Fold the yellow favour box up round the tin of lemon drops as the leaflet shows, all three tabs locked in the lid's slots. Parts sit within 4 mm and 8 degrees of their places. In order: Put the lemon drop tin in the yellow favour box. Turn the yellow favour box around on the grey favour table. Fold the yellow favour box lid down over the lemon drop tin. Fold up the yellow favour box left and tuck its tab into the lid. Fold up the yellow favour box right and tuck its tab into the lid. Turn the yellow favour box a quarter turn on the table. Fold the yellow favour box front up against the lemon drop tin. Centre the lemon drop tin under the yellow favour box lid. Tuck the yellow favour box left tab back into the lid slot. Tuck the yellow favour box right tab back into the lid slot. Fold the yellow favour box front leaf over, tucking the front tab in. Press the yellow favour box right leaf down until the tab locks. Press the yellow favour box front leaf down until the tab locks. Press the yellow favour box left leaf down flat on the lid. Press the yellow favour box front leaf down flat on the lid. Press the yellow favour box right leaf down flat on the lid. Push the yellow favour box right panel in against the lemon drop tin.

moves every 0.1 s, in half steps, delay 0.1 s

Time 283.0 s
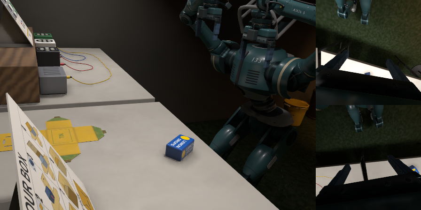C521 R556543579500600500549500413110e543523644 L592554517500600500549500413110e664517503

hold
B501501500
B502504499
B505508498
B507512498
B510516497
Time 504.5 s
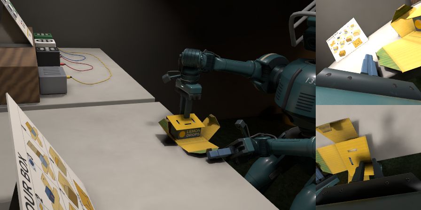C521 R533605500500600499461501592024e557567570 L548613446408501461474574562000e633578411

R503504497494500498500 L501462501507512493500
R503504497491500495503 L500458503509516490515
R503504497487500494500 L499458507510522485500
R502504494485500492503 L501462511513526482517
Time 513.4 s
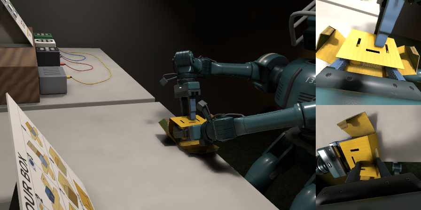C521 R536605491516591463464540584046e556576578 L537615484466550580592499540095e622559423

L500502500500500500514
L500502500500500500510
hold
hold
hold
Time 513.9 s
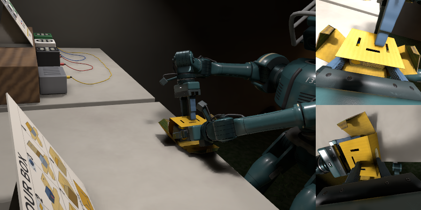C521 R536605491516591463464541584046e556576578 L537615484466550580592499539105e622559423

hold
L501496496
L504492490
L509488481
L512484471
L518476462
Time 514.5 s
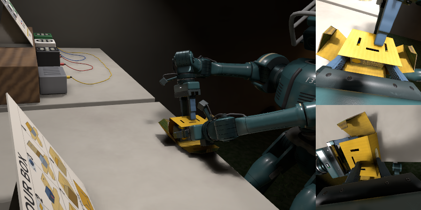C521 R536605491516591463464541584046e556576578 L538614482466550580592499539105e624558422

L520472462500498500500
L514480475
hold
hold
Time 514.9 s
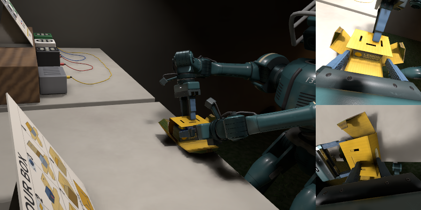C521 R536605491516591463464541584046e556576578 L541609475465550579591500541105e629555417

hold
hold
L509488481500496500500
L518474462499492499500
L520462462496482499500e549474472
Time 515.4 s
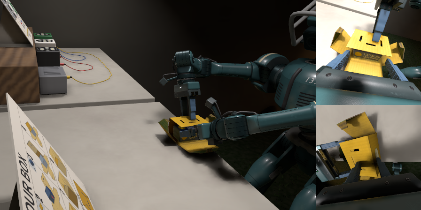C521 R536605491516591463464541584046e556576578 L542608474465550579591499541105e630554417

L517460478496476499500
L517460493497470497500
L520464502496466496500
L522468509496464496500
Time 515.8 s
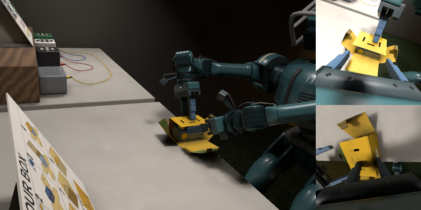C521 R536605491516591463464541584046e556577578 L545600468453552571583499555105e640547412

L522472509497462497503
L522478509497462497500
L520482510497464497500
L515488510498468496496
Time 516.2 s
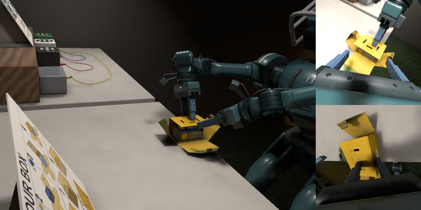C521 R536605491516591463464541584046e556577578 L551594470435555552563500578108e650530418

L509492511498470496500
L506494511498476496500
L503496508
L500500503500496500500
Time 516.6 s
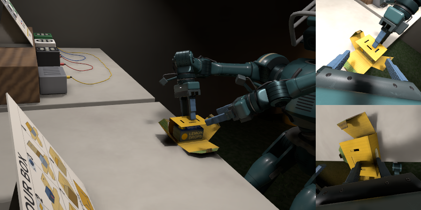C521 R536605491516591463464541584046e556577578 L553592472428557539547499588104e650521425

L499500499
hold
hold
hold
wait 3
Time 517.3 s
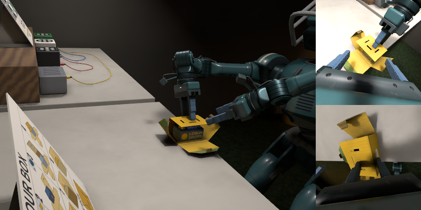C521 R536605491516591463464541584046e556576578 L553592473427557538546499589104e650520426

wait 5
Le501504493
Le501506493
Le501506490
Le501506490
Le502508489
Le502510486
L501500501e502514480
Le503522473
Le503532463
Le504544450
Le506560436
Le507576423
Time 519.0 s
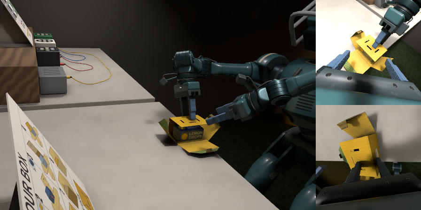C521 R536605491516591463464541584046e556577578 L553592473427557538546499589104e650520426

Le507594410
Le507604405
Le507608407
Le508610416
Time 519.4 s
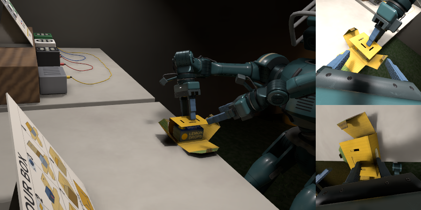C521 R536605491516591463464541584046e556576578 L556593477433559545553494585104e650525421

Le507606426
Le505592443
Le502564464
L499498499499498501503e497544482
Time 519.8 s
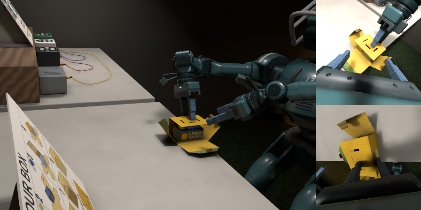C521 R536605491516591463464540584046e556576578 L553592473428558538546499589104e651542409

L502498510499490499500e490524494
L505496518500476497496
L509494526498466496500
L509496529498462496500
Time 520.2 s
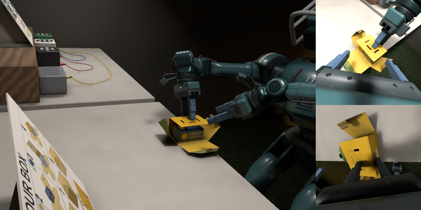C521 R536605491516591463464540584046e556576578 L553592474425559532538499592103e649547407

L507498528500462497500
L506500527500462497500
L506500529500462497500e448470553
L505500531500462497503
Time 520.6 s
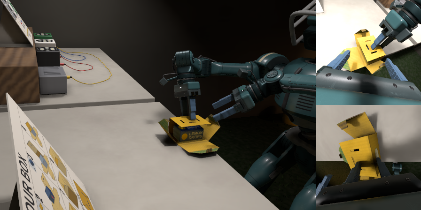C521 R536605491516591463464540584046e556576578 L555591480421561510512499599103e640543414

L505504534501462496500
L504508538501462496496
L502514540500462497500
L502518537500462497497
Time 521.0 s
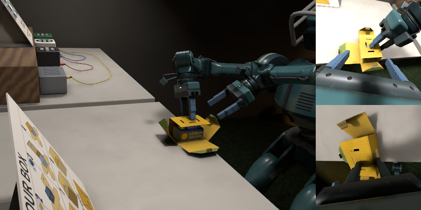C521 R536605491516591463464540584046e556576578 L556592487423563489485499599103e628538427

L497522524500468497500e456494571
L491526513500474497500
L480528501500484497500
L476528494
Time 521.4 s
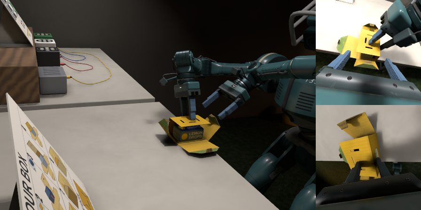C521 R536605491516591463464541584046e556576578 L555596493429564471462500592100e619537442

L480520490500500500500
L487512491
hold
hold
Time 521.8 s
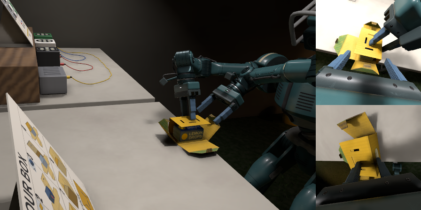C521 R536605491516591463464540584046e556576578 L551600491430564469459500591100e616540443

hold
L497502500
R500502500 L496502499
L491506498
L487508497
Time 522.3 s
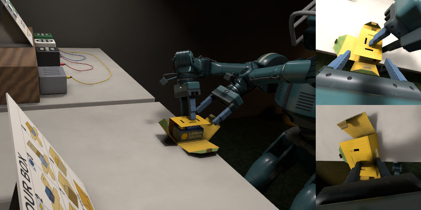C521 R536605491516591463464541584046e556576578 L551601491430564469460500591100e616540443

R499502501 L483514495
L481514491
L483512493
R501500501 L486510495
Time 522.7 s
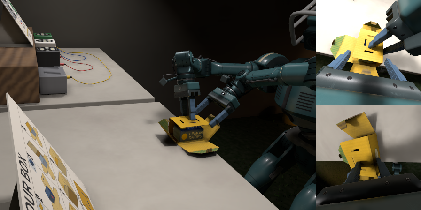C521 R536605492516591463464541584046e556577578 L547603490430564469460500591100e615542443

L490508499
L494504498
R501500499
hold
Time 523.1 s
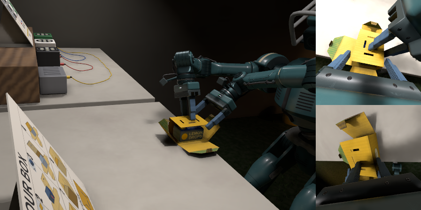C521 R536605492516591463464541584046e556577579 L545605489430564469460500591100e614544443

hold
hold
L500500500500500500497
hold
L500500500500500500497
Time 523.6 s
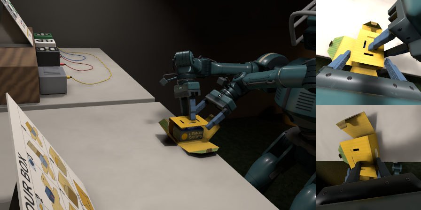C521 R536605492516591463464541584046e556577578 L545605489430564469460500591098e614544443

hold
L500500500500500500497
hold
L500500500500500500497
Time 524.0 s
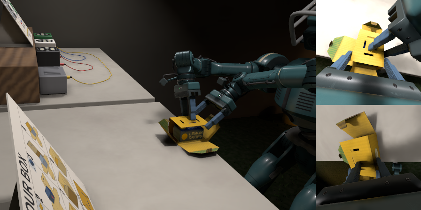C521 R536605492516591463464541584046e556577578 L545605489430564469460500591092e614544443

hold
L500500500500500500497
hold
hold
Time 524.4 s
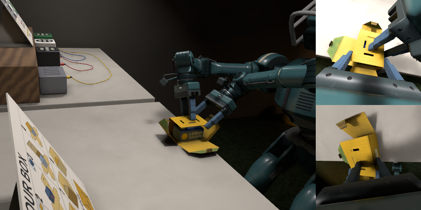C521 R536605492516591463464540584046e556577578 L545605489430564469460500591089e614544443

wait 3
R499498501
R499494504
R496484507500500503500
R493474505503500505500
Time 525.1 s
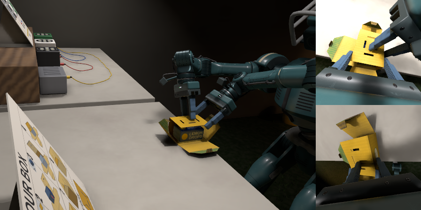C521 R536604492516591463464540584046e556576579 L545605489430564469460500591088e614544443

R487466497505502510500
R484464485508502515492
R476470476510502519500
R468476469510502522478 L500500500500500500497
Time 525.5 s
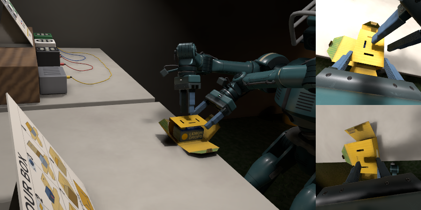C521 R533597491508594467461534586040e556572576 L545605489430564469460500591088e614544443

R464484468511504523500e508462451
R463486467511504523482
R460488464511504523500
R457492464510502522493
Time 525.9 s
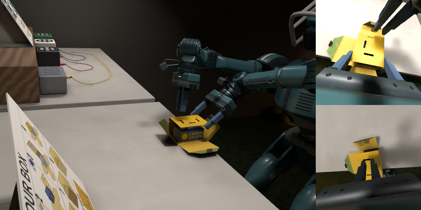C521 R526594484492596474459520589011e558564566 L545605489430564469460500592088e615544443

R455500466510502522500
R455506466510504522495
R456510469510504519500
R457510473508502518500
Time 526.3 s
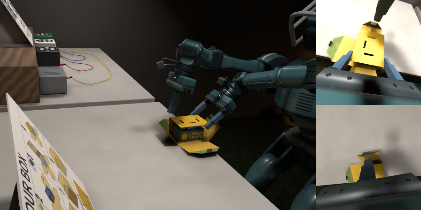C521 R517594477477596482459507591000e562561554 L545605489430564469460500592088e615544443

R466512481505502512500
R475514486503500508500
R483514493502500504500
R488510495
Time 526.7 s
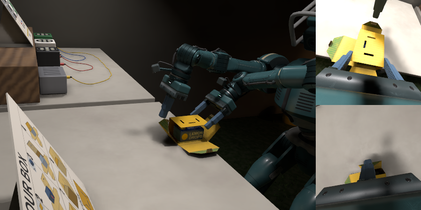C521 R510597473469594486459500591000e566561543 L545605489430564469460500592088e615544443

R494504498
hold
hold
hold
R500502500
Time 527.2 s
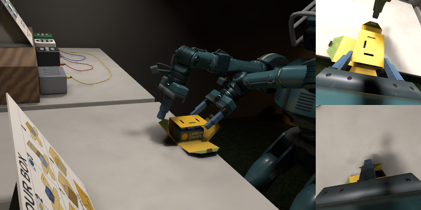C521 R509597473469594486459500591000e567561542 L545605489430564469460500592088e615544443

R501506501
R501510501
R501512501
R504516501
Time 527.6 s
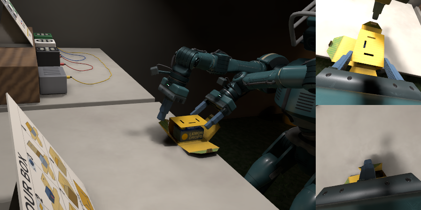C521 R509599473469594486459500591000e566562543 L545605489430564469460500592088e615544443

R507516504
R510512506
R513504509
R518498510501500499500
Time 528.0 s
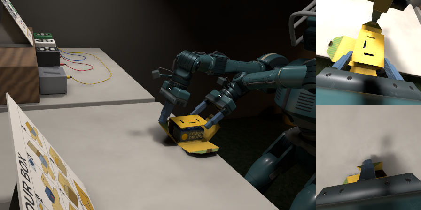C521 R511602474469594486459500591000e564564546 L545605489430564469460500592088e615544443

R519494509
R520492507501500496500e495488514
R520494507
R519496509
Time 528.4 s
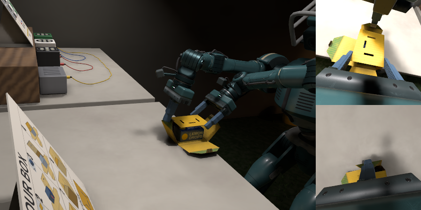C521 R515600476471595486459501591000e563563550 L545605489430564469460500592088e614544443

R520498510503500497500
R522498509
R520498507501500496500
R518502510501500496500
